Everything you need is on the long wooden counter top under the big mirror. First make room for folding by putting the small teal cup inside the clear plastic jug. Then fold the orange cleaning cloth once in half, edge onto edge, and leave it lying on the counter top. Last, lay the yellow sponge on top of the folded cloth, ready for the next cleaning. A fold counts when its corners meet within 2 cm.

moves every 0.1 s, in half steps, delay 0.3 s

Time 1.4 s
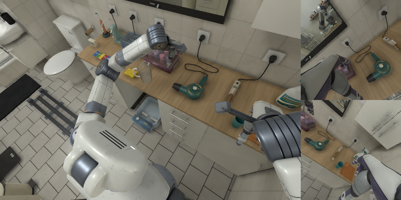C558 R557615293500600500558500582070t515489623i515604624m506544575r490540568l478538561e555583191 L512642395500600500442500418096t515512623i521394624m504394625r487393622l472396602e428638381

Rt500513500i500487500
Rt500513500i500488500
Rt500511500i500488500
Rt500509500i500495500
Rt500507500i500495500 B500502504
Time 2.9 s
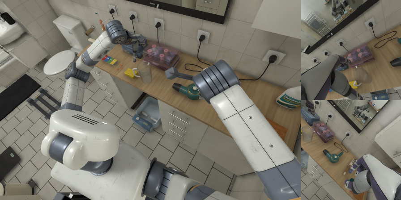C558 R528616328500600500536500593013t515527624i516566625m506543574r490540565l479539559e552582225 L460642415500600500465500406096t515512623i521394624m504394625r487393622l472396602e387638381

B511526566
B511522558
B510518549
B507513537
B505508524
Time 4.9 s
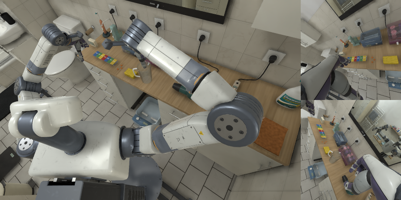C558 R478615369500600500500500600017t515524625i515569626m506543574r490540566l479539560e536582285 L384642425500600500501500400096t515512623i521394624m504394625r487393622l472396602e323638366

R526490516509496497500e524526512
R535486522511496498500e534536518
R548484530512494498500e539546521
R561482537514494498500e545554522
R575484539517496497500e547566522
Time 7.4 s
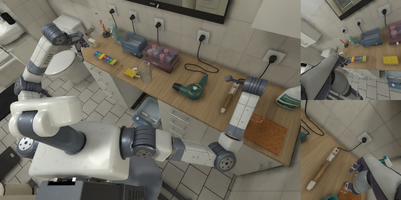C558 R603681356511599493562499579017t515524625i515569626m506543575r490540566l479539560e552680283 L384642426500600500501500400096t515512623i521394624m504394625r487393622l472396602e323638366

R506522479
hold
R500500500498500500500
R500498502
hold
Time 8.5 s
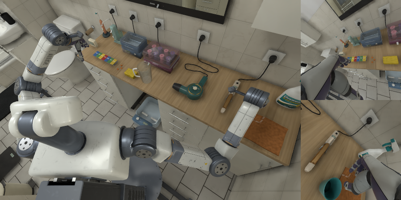C558 R607693344507598482568509572017t515524625i515569626m506543574r490540566l479539560e547687279 L384642426500600500501500400096t515512623i521394624m504394625r487393622l472396602e323638366

R493554495
R494550497
R498540498
R500530500502500500500
R500518500
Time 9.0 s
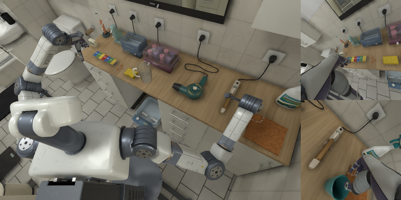C558 R605705343507598482568509573017t515524625i515569626m506543574r490540566l479539560e543693276 L384642426500600500501500400096t515512623i521394624m504394625r487393622l472396602e323638366

hold
hold
Rt500506500i500494500
hold
Rt500506500i500494500
Rt500505500i501494500
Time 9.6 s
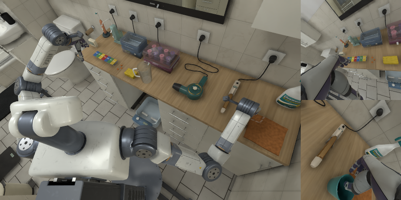C558 R604710342507598482568508573017t515524625i515569626m506543575r490540566l479539560e540696275 L384642426500600500501500400096t515512623i521394624m504394625r487393622l472396602e323638366

Rt500505500i501494500
Rt500505500i501494500
Rt500505500i501494500
Rt500505500i501494500
Rt500505500i501494500
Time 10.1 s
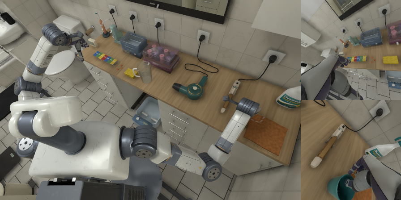C558 R604710343507598482568508573004t515533625i516560626m506543575r490540566l479539560e540696275 L384642426500600500501500400096t515512623i521394624m504394625r487393622l472396602e323638366

Rt500506500i500496499
Rt500503499i500496499
Rt500507497i501492497m500500498r500500498l500500499
Rt501509496i502488496m500500497r500500497l501500497
Ri502490496m500500497
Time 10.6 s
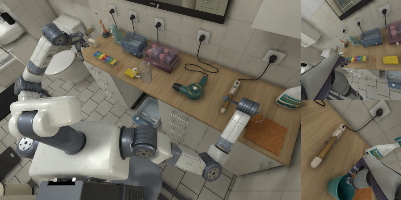C558 R604710343507598482568508573000t515538625i517553626m506543575r490540566l479539560e540696275 L384642426500600500501500400096t515512623i521394624m504394625r487393622l472396602e323638366

R500498500t501510497m500500497r500500497l501500497
R500494500m500500497r500500497
R500486500i501491497m500500497r500500497l500500498
R500476500m500500497r500500497l500500498
R500468500
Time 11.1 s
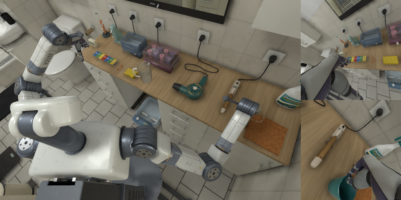C558 R604710342507598482568508573000t515539624i517552625m506544571r490540563l479539557e540696275 L384642426500600500501500400096t515512623i521394624m504394625r487393622l472396602e323638366

R500456500m500500497r500501497l500501498
R500446500
R500436500m500500497l500501498
R500434500m500501498r499501499
R500438500
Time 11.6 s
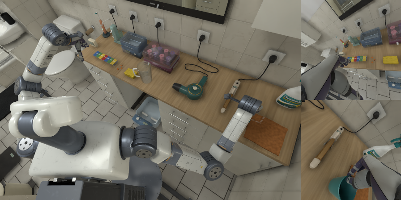C558 R604704342507598483568508573000t515539625i517552626m506544567r491540559l479540553e542694276 L384642426500600500501500400096t515512623i521394624m504394625r487393622l472396602e323638366

R500448500
R500462500t502510497m500501499r500501499l500501499
R500474500
R500488500
hold
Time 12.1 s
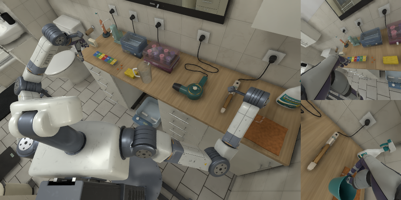C558 R604689342507598483568508573000t515539625i517552626m506545564r490542557l479541552e547687279 L384642426500600500501500400096t515512623i521394624m504394625r487393622l472396602e323638366

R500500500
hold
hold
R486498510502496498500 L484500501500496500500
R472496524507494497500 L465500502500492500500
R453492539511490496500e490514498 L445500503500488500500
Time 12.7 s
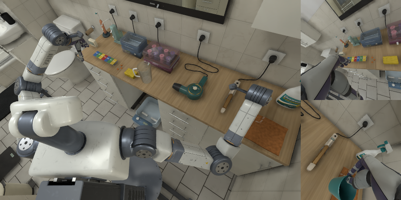C558 R604685342507598483568508573000t515539625i517552626m506545563r490542556l478542551e549685280 L384642426500600500501500400096t515512623i521394624m504394625r487393622l472396602e323638366

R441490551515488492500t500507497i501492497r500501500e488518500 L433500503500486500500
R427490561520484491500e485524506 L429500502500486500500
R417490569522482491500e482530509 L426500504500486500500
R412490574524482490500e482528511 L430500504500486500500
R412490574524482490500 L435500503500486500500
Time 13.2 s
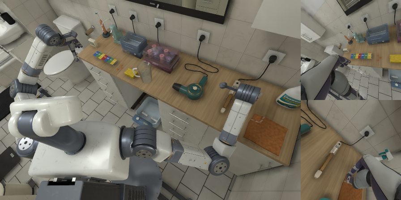C558 R595684351512599492563499578000t515540624i517550625m506545563r490543556l478542551e547688280 L373642426500600500509500400096t515512623i521394624m504394625r487393622l472396602e318639363

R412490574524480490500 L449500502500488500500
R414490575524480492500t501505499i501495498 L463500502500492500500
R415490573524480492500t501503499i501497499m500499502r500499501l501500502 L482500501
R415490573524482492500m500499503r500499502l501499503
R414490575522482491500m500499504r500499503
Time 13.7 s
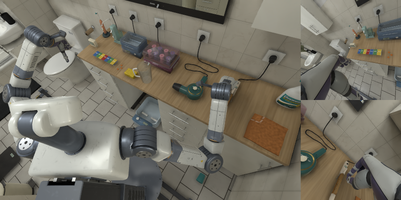C558 R573681371521597514548477585000t514540624i517550625m506545563r490543556l478541551e543695283 L357642427500600500520500402096t515512623i521394624m504394625r487393622l472396602e310640357

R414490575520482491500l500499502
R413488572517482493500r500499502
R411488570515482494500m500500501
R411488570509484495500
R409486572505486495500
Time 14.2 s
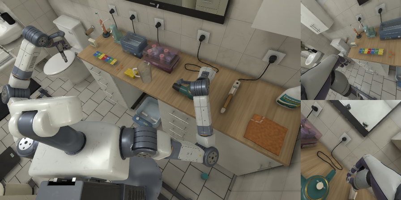C558 R551678390524590535532458585000t515540624i517551625m506544567r490542559l479540554e540698290 L356642427500600500521500402096t515512623i521394624m504394625r487393622l472396602e309640356

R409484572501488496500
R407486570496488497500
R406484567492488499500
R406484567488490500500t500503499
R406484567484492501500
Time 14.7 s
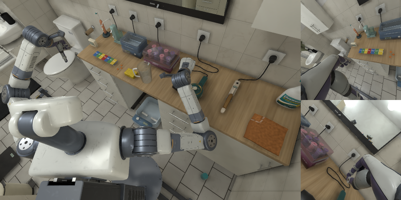C558 R528674408523588542520453586000t515540624i517551625m506544568r490541560l478540554e541695306 L356642427500600500521500402096t515512623i521394624m504394625r487393622l472396602e309640356

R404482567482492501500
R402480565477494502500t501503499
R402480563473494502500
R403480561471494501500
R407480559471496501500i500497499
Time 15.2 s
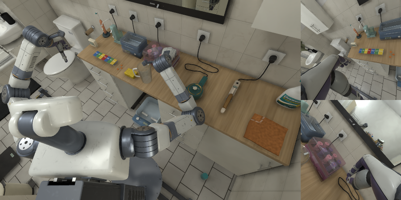C558 R506671424521592534513463592000t514539624i517551625m506544568r490541560l478540554e532689335 L356642427500600500521500402096t515512623i521394624m504394625r487393622l472396602e309640356

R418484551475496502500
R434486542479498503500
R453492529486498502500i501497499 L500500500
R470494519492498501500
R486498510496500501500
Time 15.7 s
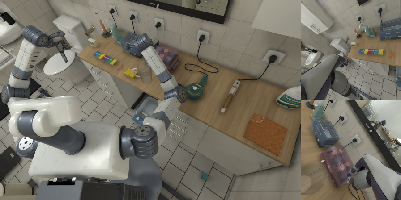C558 R481666439518598510509489599000t515539624i517551625m506544568r490541560l478540554e511677361 L355642427500600500521500402096t515512623i521394624m504394625r487393622l472396602e309640356

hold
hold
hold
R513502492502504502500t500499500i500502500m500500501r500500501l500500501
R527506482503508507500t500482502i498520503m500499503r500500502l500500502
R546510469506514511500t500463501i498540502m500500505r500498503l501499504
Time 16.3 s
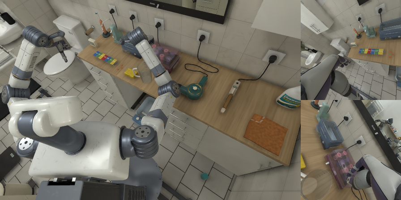C558 R475665442517598503509495599000t515539624i518551625m506544568r490541560l478540554e503672366 L355642427500600500521500402096t515512623i521394624m504394625r487393622l472396602e309640356

R560514457508518515500t500460499i498542499m500500505r500498503l501499504
R576518448507524519500t500473498m500500503r500499503
R585520441509528522500m500500502
R590520438509530522500t500497500
R592522436509530522500r500501501
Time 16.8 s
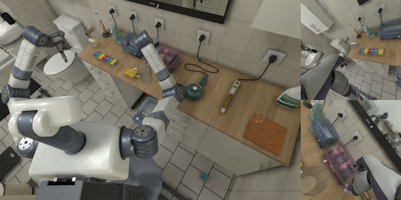C558 R483667437511599506518492598043t515508626i515587628m506544572r490539563l479539558e509677361 L355642427500600500521500402096t515512623i521394624m504394625r487393622l472396602e309640356

R592522434508530524500i500499500
R590522434508530524500t500501500
R589524430509530522500
R586526425509528520500
R582528421509526520500
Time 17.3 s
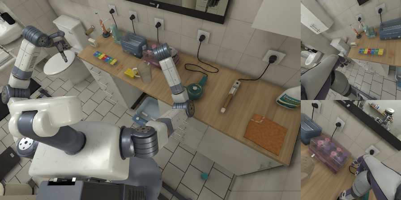C558 R505672421493599514544491589060t515496624i515598625m506544574r490540566l479539559e522690345 L355642427500600500521500402096t515512623i521394624m504394625r487393622l472396602e309640356

R577528418509526518500
R572530413510524516500
R564532409510522516500
R558532406508520513500
R551534403506520511500
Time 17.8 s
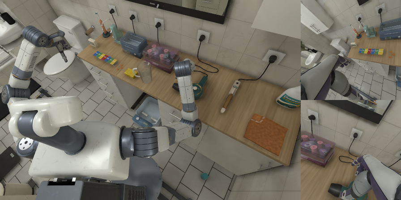C558 R524678405481595524564493577058t515497624i515597625m506544574r490540566l479539559e528701324 L355642427500600500521500402096t515512623i521394624m504394625r487393622l472396602e309640356

R545536400507518507500e477536395
R540536397507514507500e470532389
R534536396507512505500e452532401
R528536393508512503500
R522538394506510501500
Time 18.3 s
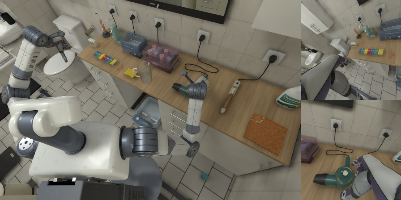C558 R540686379475589537579496561058t515497624i515597625m506544574r490540566l479539559e522713300 L355642427500600500521500402096t515512623i521394624m504394625r487393622l472396602e309640356

R520538394506508501500
R520538392506508501500
R520538392506510501500
R520538392506510501500
R518540394508508501500
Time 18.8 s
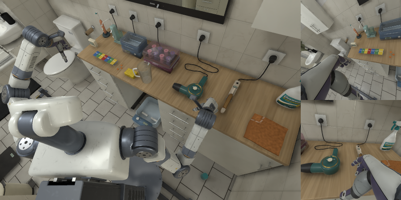C558 R547695352477586546584494554058t515497624i515597625m506544574r490540566l479539559e506721278 L355642427500600500521500402096t515512623i521394624m504394625r487393622l472396602e309640356

R519546398508510501500
R521554402506514501500e422506495
R520566408506518503500e426518544
R518576418506520503500e436524580
R518588430506522503500e449522599
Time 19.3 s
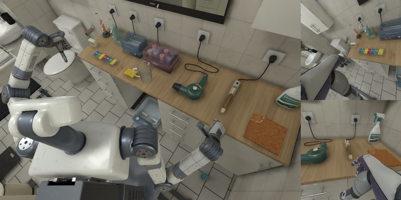C558 R553705326480582553588492546058t515497624i515597625m506544574r490540566l479539559e485722263 L355642427500600500521500402096t515512623i521394624m504394625r487393622l472396602e309640356

R518596440504524503500e463516609
R516602454504526503500e474510615
R514606464502526502500e486502617
R515610470501528504500e503496616
R515610472501528504500e518490611
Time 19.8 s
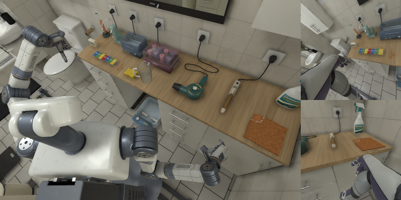C558 R558724305489579560595492529058t515497624i515597625m506544574r490540566l479539559e470727281 L355642427500600500521500402096t515512623i521394624m504394625r487393622l472396602e309640356

R515610470503530505500e533486603
R515610470502530502500e546482591
R517608472502528502500e546484565
R516610474501528504500e533490534
R517608472501528504500e514500500
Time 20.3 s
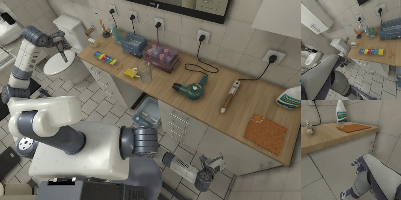C558 R562752296502577564600494505058t515497624i515597625m506544574r490540566l479539559e471726308 L355642427500600500521500402096t515512623i521394624m504394625r487393622l472396602e309640356

R515608472501530504500
R515602470502528502500
R515598472502528502500
R514584478502524502500e511506471
R509568483502520502500e505506470
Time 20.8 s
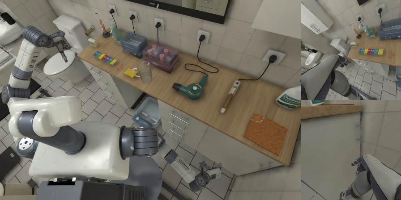C558 R566779289515575564598497480058t515497624i515597625m506544574r490540566l479539559e478724315 L355642427500600500521500402096t515512623i521394624m504394625r487393622l472396602e309640356

R506546487500512502500e500506476
R503528492500508500500e501504484
R503514496500504500500e499502492
Re498500498
hold
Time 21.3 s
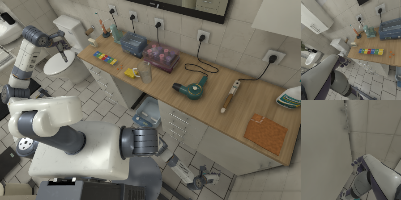C558 R569798284525574563593500463058t515497624i515597625m506544574r490540566l479539559e481726308 L356642427500600500521500402096t515512623i521394624m504394625r487393622l472396602e309640356

hold
hold
R500502500 L500502500
R500506500e500506500 L500506500e500504500
R500512500e500514502 L500514500e500510500
R500520500e500522502 L500520500e500518500
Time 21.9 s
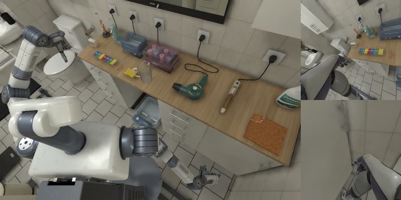C558 R569801283527574562592500461058t515497624i515597625m506544574r490540566l479539559e481726307 L355642427500600500521500402096t515512623i521394624m504394625r487393622l472396602e309640356

R500526500e500528500 L500526500e500526500
R500534500e498534500 L500532500e502534500
R500540500e500540500 L500540500e502540500
R500546500e500544500 L500546500e500544500
R500552500e502546498 L500552500e498550500
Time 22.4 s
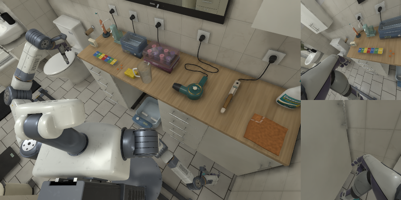C558 R569806283527574562592500461058t515497624i515597625m506544574r490540566l479539559e481730307 L356646427500600500521500402096t515512623i521394624m504394625r487393622l472396602e309643356

R500558500e503546494 L500558500e498554498
R500550500e501544496 L500552500e498548500
R500544500e500544500 L500544500e500544500
R500544500e500544502 L500544500e500542500
R500546500e500544500 L500544500e500544500
